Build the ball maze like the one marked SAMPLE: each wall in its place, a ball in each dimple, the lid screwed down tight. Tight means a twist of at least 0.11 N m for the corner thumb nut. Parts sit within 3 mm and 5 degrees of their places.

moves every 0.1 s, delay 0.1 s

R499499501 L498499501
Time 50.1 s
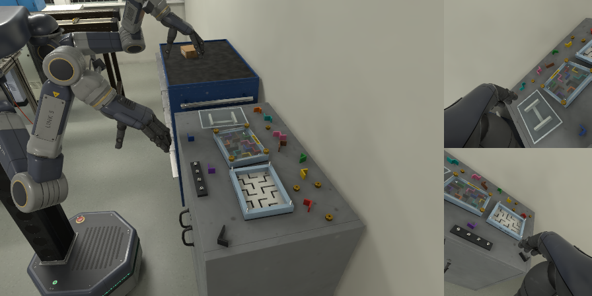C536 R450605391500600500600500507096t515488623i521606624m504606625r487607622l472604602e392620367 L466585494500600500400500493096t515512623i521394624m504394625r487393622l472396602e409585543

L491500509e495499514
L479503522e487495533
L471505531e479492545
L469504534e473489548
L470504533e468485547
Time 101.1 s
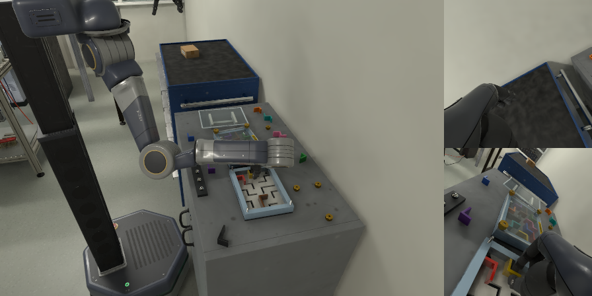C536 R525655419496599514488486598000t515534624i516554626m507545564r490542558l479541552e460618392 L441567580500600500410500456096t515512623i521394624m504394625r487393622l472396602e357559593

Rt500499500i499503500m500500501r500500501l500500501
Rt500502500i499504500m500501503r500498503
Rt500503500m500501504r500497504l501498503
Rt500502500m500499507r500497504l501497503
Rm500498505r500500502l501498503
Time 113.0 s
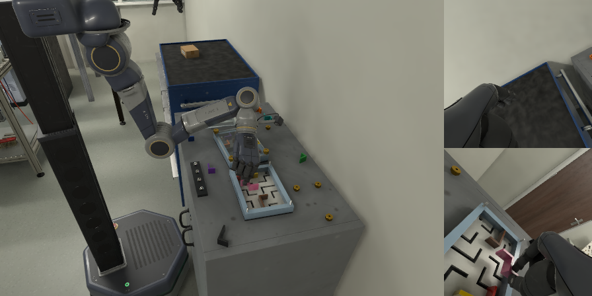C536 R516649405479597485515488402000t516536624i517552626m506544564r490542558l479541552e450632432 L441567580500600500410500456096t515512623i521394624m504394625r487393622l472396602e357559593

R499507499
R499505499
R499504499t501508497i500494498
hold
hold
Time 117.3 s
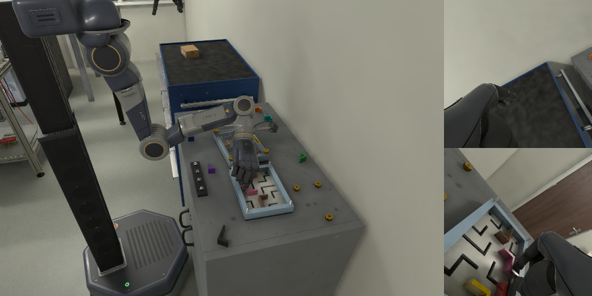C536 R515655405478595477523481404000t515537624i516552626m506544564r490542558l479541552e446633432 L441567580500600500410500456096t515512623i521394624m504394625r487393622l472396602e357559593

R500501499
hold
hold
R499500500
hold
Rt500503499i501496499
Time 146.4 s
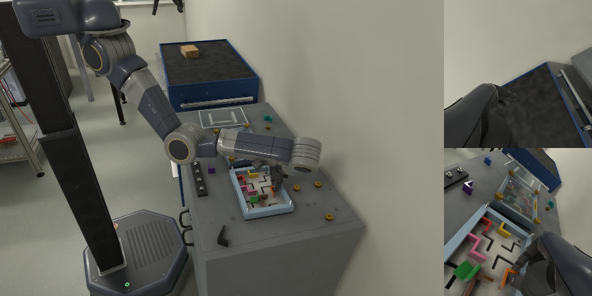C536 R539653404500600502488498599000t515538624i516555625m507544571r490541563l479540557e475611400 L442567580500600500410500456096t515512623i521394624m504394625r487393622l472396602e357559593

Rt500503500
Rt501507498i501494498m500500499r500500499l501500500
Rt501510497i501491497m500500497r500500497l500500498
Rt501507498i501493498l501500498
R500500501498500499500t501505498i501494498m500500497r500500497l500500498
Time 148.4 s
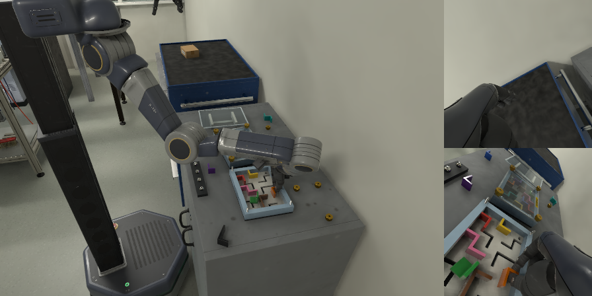C536 R541655404501600499488501599000t515538624i516555625m507544568r491541560l479541554e476611400 L442567580500600500410500456096t515512623i521394624m504394625r487393622l472396602e357559593

Rt500497500i500503500
hold
Ri499503500m500500501r500500501l500499501
Rt500499500m500499503r500499503l500499503
Rt500499500m500499504l500499503
Ri500501500r500499503
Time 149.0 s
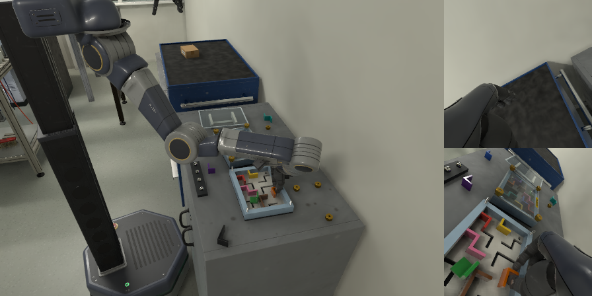C536 R541655404501600499488501599002t515535624i516559625m507544570r490541562l478540556e476611400 L442567580500600500410500456096t515512623i521394624m504394625r487393622l472396602e357559593

Ri500501500m499500502l500500502
Rm499500502r500500502
hold
Rm500500501
R499495500
R500491500
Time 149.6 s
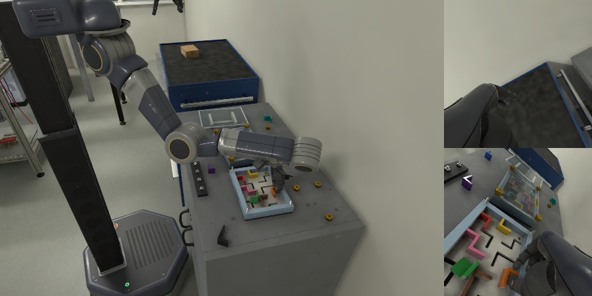C536 R541655404501600499488501599002t515534624i516560625m506543574r490540566l478539559e476611400 L442567580500600500410500456096t515512623i521394624m504394625r487393622l472396602e357559593

R500486499
R499483499500501499500
R497480499501505498500
R495479499501510496500t500497500i499503500
R494484498501513494500
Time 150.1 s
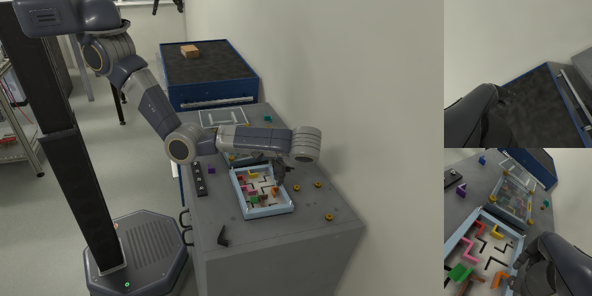C536 R540645404505600500496501600003t515533624i516561625m506543574r490540566l478539559e474612400 L442567580500600500410500456096t515512623i521394624m504394625r487393622l472396602e357559593

R493491498501514494500
R493496498501515494500i500501500
R494498498500516493500
R493499498500516493500
R493500497500516493500
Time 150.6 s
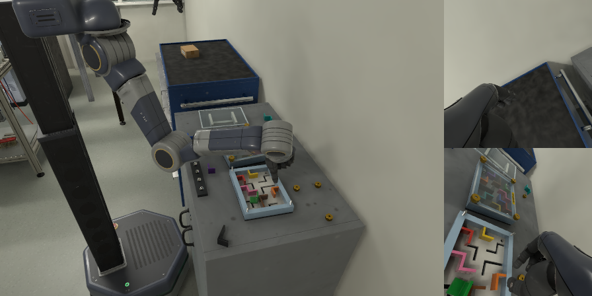C536 R537642403517599497524498597006t515531624i516562625m506543574r490540566l478539559e463622404 L442567580500600500410500456096t515512623i521394624m504394625r487393622l472396602e357559593

R493501497499515493500
R493500498498515493500
R493500498498515493500
R493500498498515493500
R494500498497516494500
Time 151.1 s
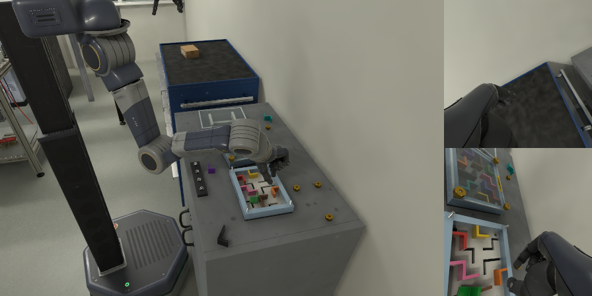C536 R535642401527596489549496587006t515531624i516562625m506543574r490540566l478539559e453629411 L441567580500600500410500456096t515512623i521394624m504394625r487393622l472396602e357559593

R494499499497515494500
R494499499497515494500
R494500498496515494500
R494501498496515494500
R494501499496516494500
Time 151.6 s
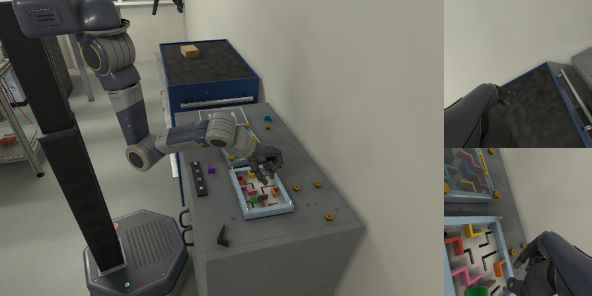C536 R532642400532591473574494567006t515531624i516562625m506543574r490540566l478539559e439634421 L441567580500600500410500456096t515512623i521394624m504394625r487393622l472396602e357559593

R494500499495516495500
R495500498495515495500
R495500498495515495500
R495500498494516496500
R495500498494515496500
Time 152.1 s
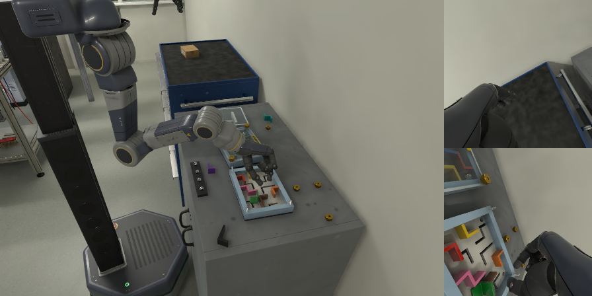C536 R529642398529584455590492543006t515531624i516562625m506543574r490540566l478539559e427635428 L441567580500600500410500456096t515512623i521394624m504394625r487393622l472396602e357559593

R495500499494515496500
R495501498494515497500
R496501498493515497500
R496502498493516498500
R496504497493516498500
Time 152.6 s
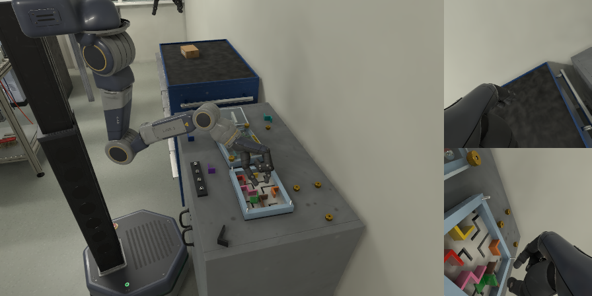C536 R527642398520577439598490520006t515531624i516562625m506543574r490540566l478539559e422635429 L441567580500600500410500456096t515512623i521394624m504394625r487393622l472396602e357559593

R497506497493515498500
R497509498494513498500
R498510498497508499500
R498510498499503500500
R499506499
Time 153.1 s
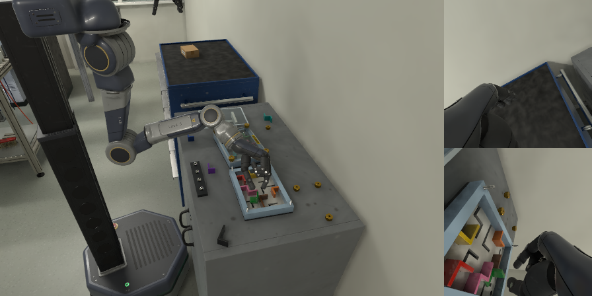C536 R525646396507571430599489499006t515531624i516562625m506543574r490540566l478539559e422635428 L441567580500600500410500456096t515512623i521394624m504394625r487393622l472396602e357559593

R499502499
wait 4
R500500498
hold
hold
hold
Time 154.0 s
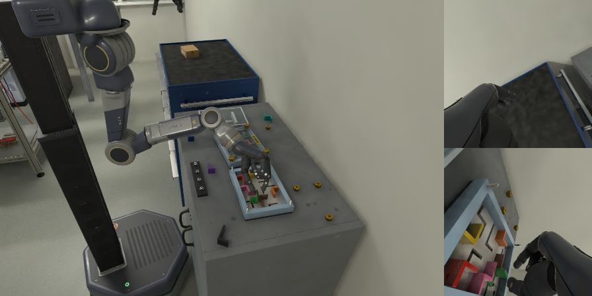C536 R525647396507570429599489499006t515531624i516562625m506543574r490540566l478539559e421635428 L441567580500600500410500456096t515512623i521394624m504394625r487393622l472396602e357559593

R499503498
R499506498
R500507499501500500500
R500507499501501500500
R500507498
R500506499
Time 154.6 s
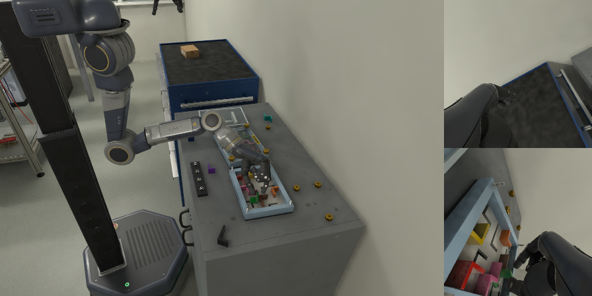C536 R525651396507571430599489498006t515531624i516562625m506543574r490540566l478539559e421635428 L441567580500600500410500456096t515512623i521394624m504394625r487393622l472396602e357559593

R499504499
hold
hold
hold
R499500500501500501500
R498500501t500504500i500497500
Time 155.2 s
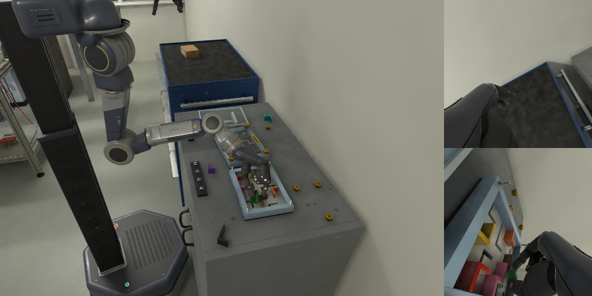C536 R525652396507571430599489498006t515531624i516562625m506543574r490540566l478539559e420635429 L441567580500600500410500456096t515512623i521394624m504394625r487393622l472396602e357559593

R499499501t500505500i500496500
Ri500496500
Rt500504500i500496500
R499500499t500504500i500496500
Rt500504500i500496500
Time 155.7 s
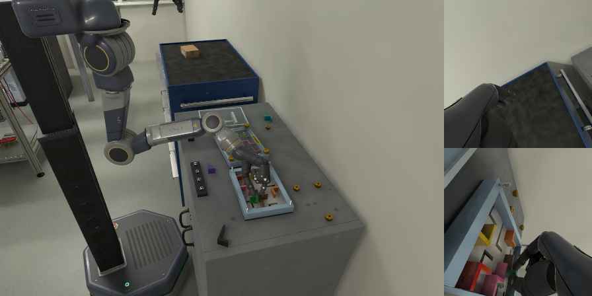C536 R525652396506571430599490498000t515536624i516558625m506543574r490540566l478539559e421635428 L441567580500600500410500456096t515512623i521394624m504394625r487393622l472396602e357559593

Rt500504500i500495500
Rt501502499i501497499
Rt501507497i501493497m500500497r500500498l501500498
Rr500500497
Rt501508498i501493498m500500497l501500497
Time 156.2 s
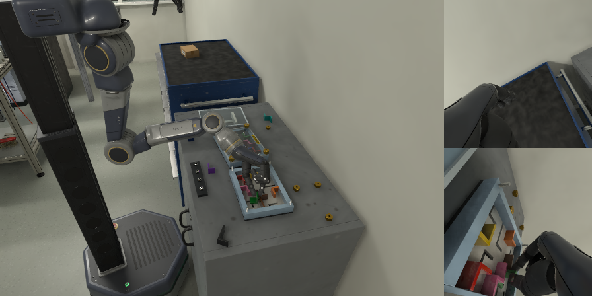C536 R525652396506572430599490498000t515539624i516555625m506543574r490540565l479539559e420635428 L441567580500600500410500456096t515512623i521394624m504394625r487393622l472396602e357559593

Rm500500497r500500497
Rm500500497r500500497l500500498
Rm500500497l500500498
Rm500500497r500500497l500500498
hold
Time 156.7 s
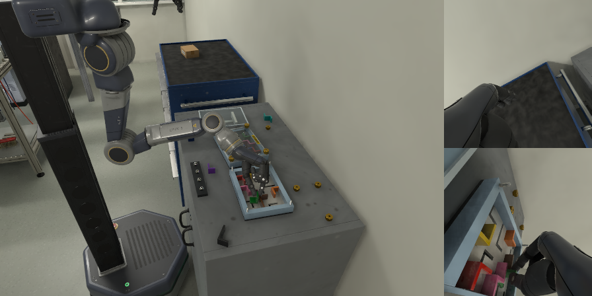C536 R525652396506572430599490498000t515539624i516555626m506544568r491540560l479540555e420635428 L441567580500600500410500456096t515512623i521394624m504394625r487393622l472396602e357559593

Rm500500497r499501498l500501498
hold
R499498499
R498495499m500501499r500501499l500501499
R498490499
R498488499
R499486499
